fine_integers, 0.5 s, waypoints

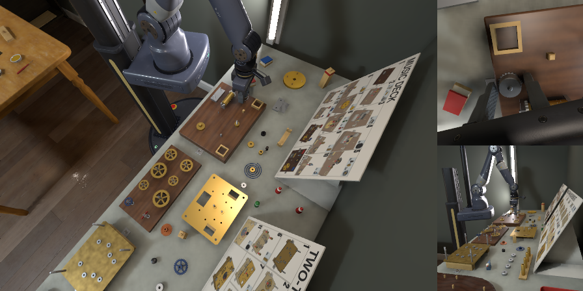R 371 -81 44, 0 -1 -100, -17 -99 1, 41. Base. Camera 470 -598 720, -18 39 -90, 96 27 -8
37100,-8149,4416,31224,-2640,-18,4108,0,0,0

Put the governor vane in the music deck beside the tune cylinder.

37005,-7633,6796,31303,-1911,20,3873,6,2,1
